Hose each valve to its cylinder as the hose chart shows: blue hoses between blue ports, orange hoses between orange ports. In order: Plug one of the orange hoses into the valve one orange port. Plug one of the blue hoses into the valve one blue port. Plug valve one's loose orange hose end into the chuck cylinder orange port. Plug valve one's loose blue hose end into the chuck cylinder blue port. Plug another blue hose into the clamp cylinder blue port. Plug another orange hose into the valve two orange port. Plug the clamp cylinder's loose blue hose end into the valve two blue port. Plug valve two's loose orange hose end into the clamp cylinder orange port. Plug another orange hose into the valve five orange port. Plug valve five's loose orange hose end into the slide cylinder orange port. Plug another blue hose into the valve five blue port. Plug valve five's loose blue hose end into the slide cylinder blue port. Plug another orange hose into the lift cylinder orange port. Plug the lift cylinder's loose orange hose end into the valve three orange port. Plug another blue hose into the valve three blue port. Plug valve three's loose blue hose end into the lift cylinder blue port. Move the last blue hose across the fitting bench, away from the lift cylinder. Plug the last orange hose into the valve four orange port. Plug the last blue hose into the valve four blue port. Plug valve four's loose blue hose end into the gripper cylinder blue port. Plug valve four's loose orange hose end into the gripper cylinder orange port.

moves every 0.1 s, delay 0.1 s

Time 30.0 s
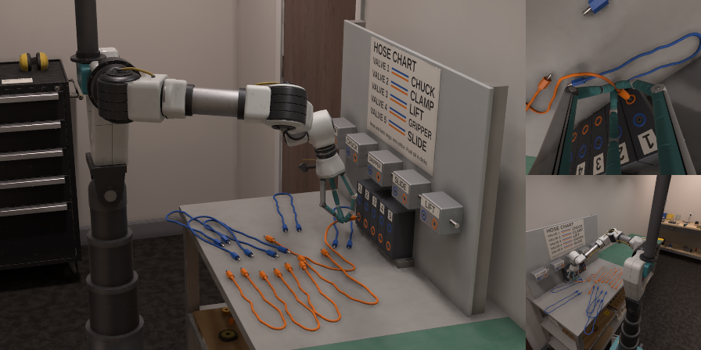C520 R561741822527596503579477557003t500495698i512504697m495504698e515635740

R503498503i483497494
R504496504i482499494
R505496504
R507496505
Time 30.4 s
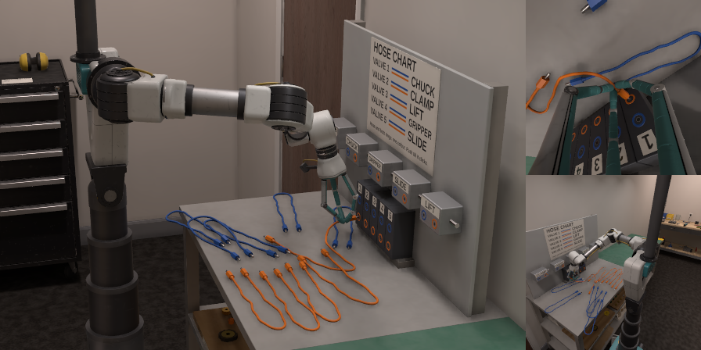C520 R562741823527596502579477557003t500494699i512503697m495503698e515635741

R508496504i482499494
R507496504
Rm506500497
Rm511501496
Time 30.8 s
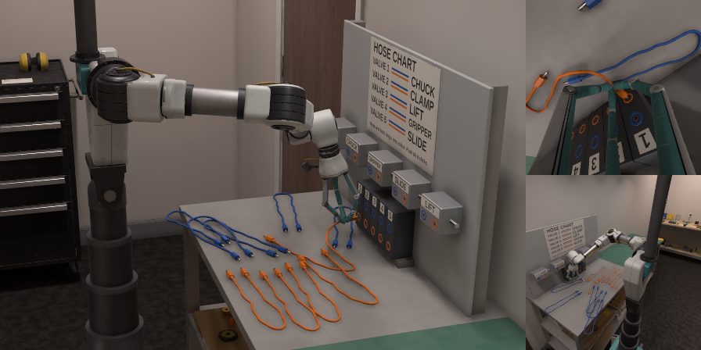C520 R563741823526597502579477557003t500491700i509502696m495499698e515635742

Rm514503495
Rm517504494
R504497502m518503494
R502497501m519502493
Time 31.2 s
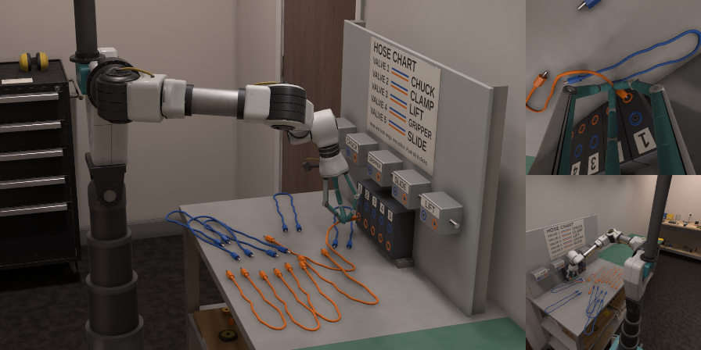C520 R563741823526597502579478557003t500490700i510502696m496499697e515635742

R498496501
R493497499
R489497498
R490498498
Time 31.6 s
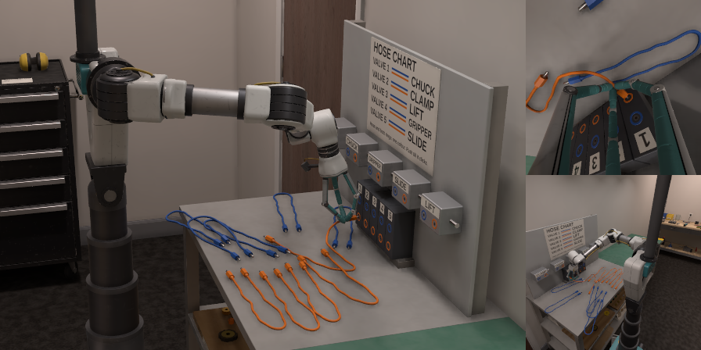C520 R563741823526596502579477557002t500492699i510504697m497501697e515635741

hold
hold
hold
hold
R497499501
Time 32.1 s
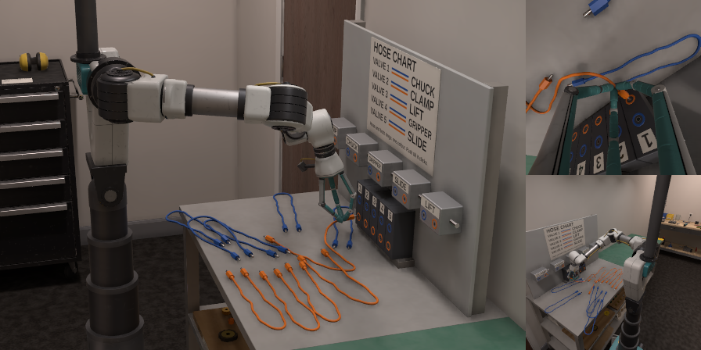C520 R561741823527596503579477557002t500494699i510506697m497503697e515635740

R496499501
R497498501e500496501
R499497501e501496504
Re500496502
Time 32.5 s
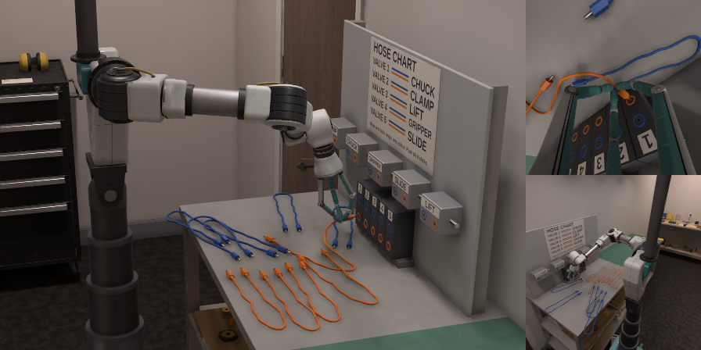C520 R560741823527596503579477557002t500494699i510506697m497503697e515635740

hold
hold
hold
R499499501
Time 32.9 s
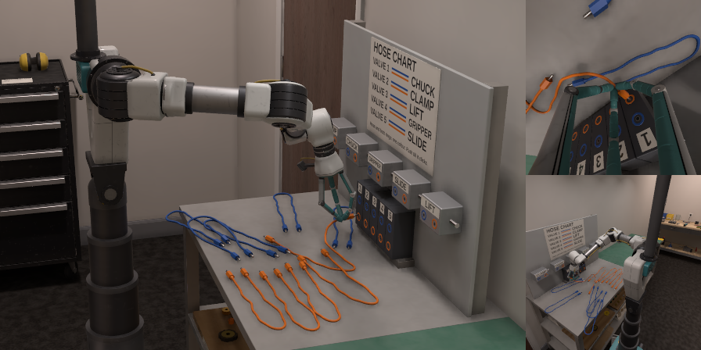C520 R560740823527596503579477557002t500494699i510506697m497503697e515633740

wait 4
R500500500
R501502500
R502503500
R501502500
R501501500
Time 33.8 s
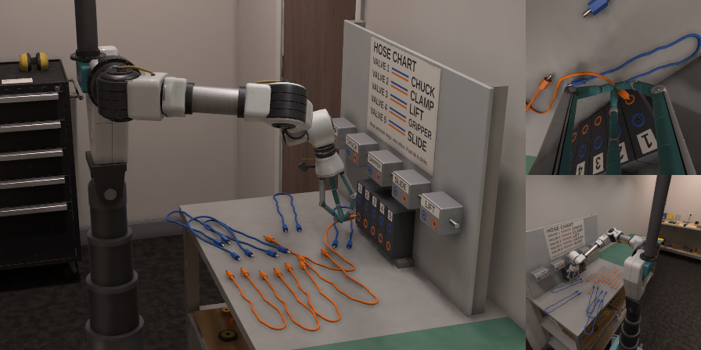C520 R561741823527596503579477557002t500494699i510506697m497503697e515634741

R502500500
R503501500
R503501501
R504498503
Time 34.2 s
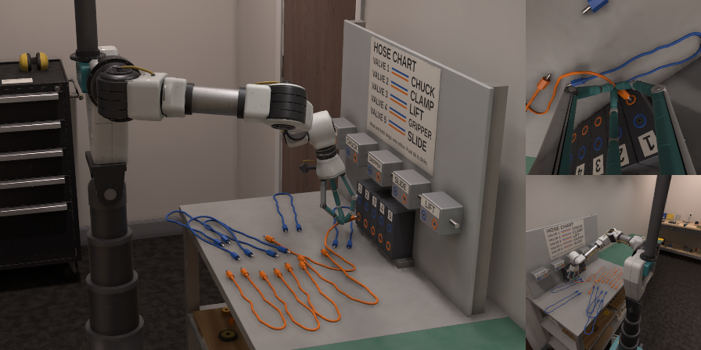C520 R562742822527596502579477557002t500494699i511505697m497503697e515635741

R504495504500500500500
R505493505
R507492506
R509492506
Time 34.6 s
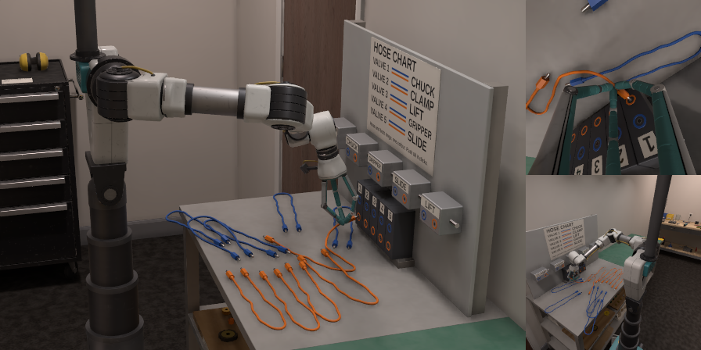C520 R562742822526597502579478557002t500492699i511503697m498501697e515635742

R510492506
hold
R508493505
hold
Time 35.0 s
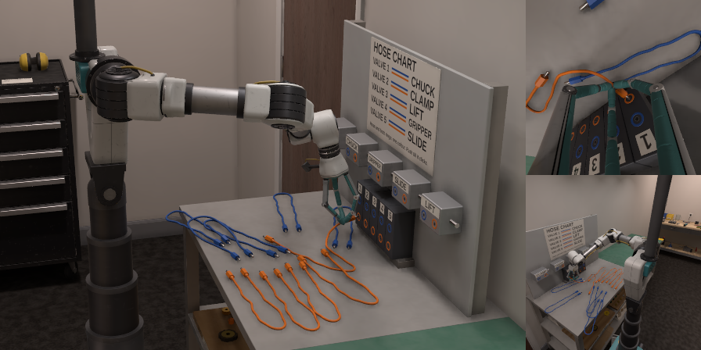C520 R563741823525597502579479558004t500489700i511500696m498497697e515635743

hold
hold
hold
Rm511503496
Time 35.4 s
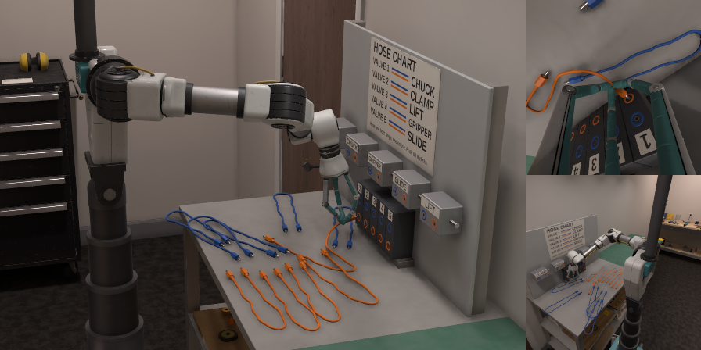C520 R563741823525597502579479558004t500489700i511500696m498497697e515635743

R504494504
R497494502
R492495500
R487495498
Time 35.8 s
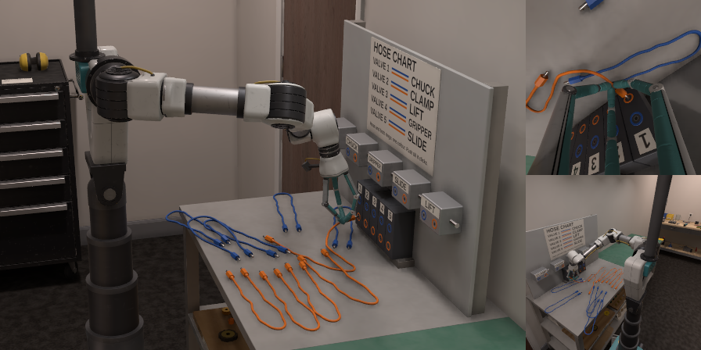C520 R563741823525597502579478558004t500489700i511501696m497497697e515635743

R487497497i484498494m512499495
R489498497i484495494m513496494
Rm513495494
hold
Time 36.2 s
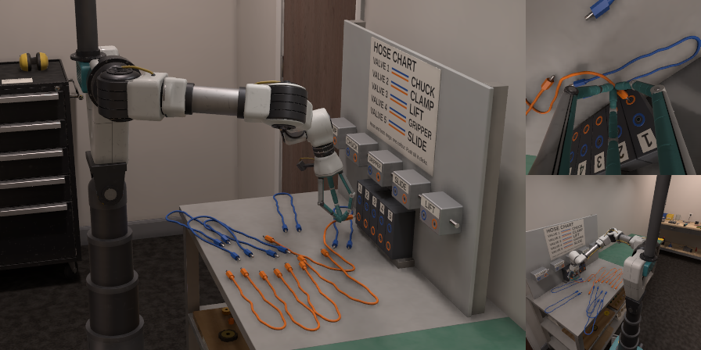C520 R559740822527596502579477557001t500493699i510505697m496501697e515634740

hold
hold
R499498501
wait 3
R501499502499500501500
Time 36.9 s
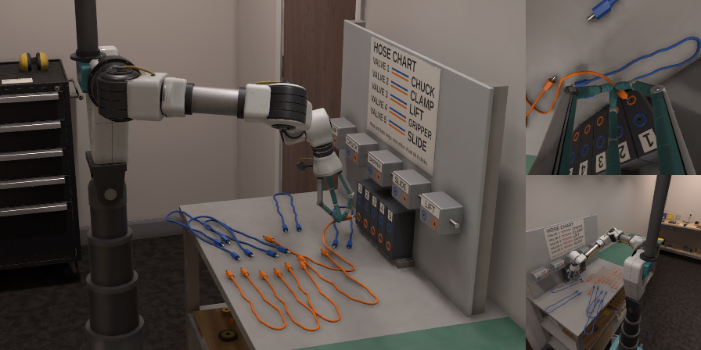C520 R559740822526596502579477557001t500493699i510505697m496501697e515634739

R503499503499499503500
R505499505499499504500
R505499505500499505500
hold
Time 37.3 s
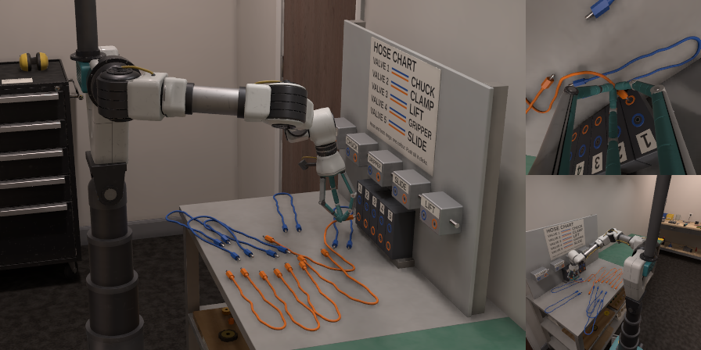C520 R560740823523597502579480558001t500493699i510505697m496501697e515634741

hold
hold
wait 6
R501500500
R502501500
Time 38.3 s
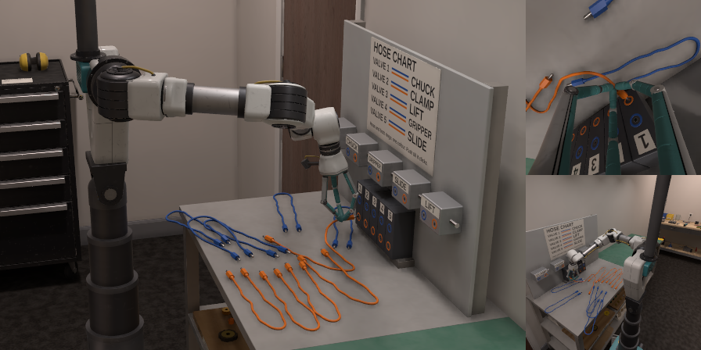C520 R561740824521598502579482558001t500493699i510505697m496501697e515634742

R503501500
R502501501
R502501501
R502502501
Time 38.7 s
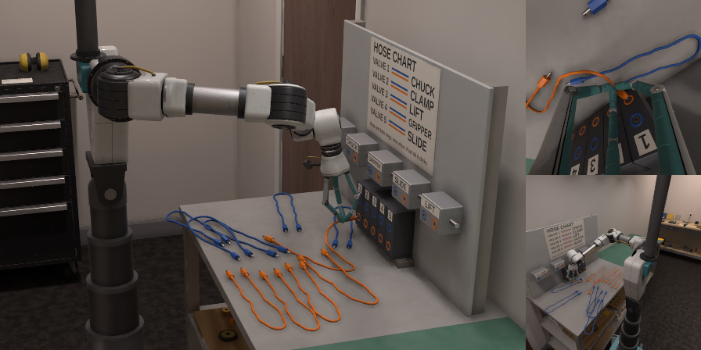C520 R562741823521598502579482558001t500493699i510504697m497501697e515635743

R503500501
R504497502
R505495502
R507494503
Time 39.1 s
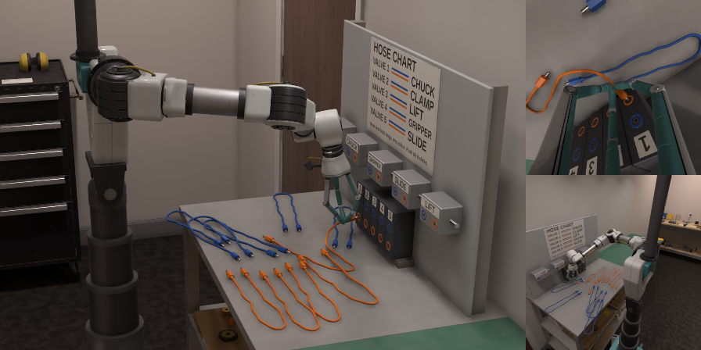C520 R563742824521598502579482558002t500492700i510503696m497499697e515636743

R508495503
R509495503
R508496503
hold
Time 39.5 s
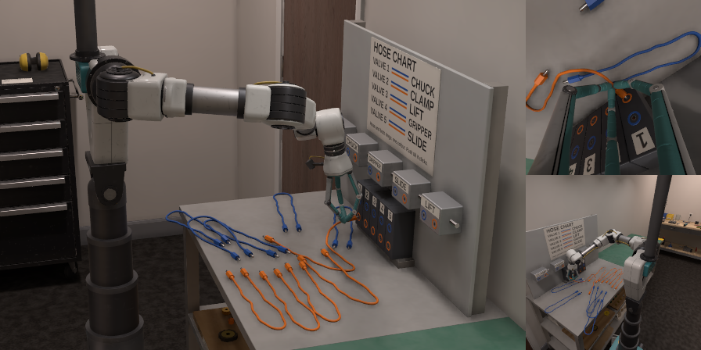C520 R564741824520598502579483559004t500490700i511500696m497497696e515636744

hold
hold
R501497502e501497502
R499496502
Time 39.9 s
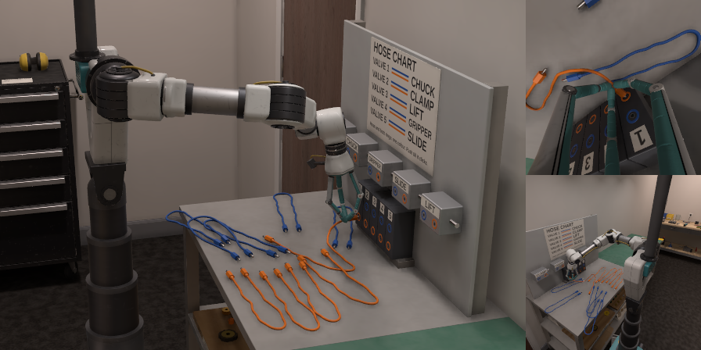C520 R565740824520598502579483558005t500489700i511500696m497497696e515636745

R499495503
R502495503
R504496503
R506497503
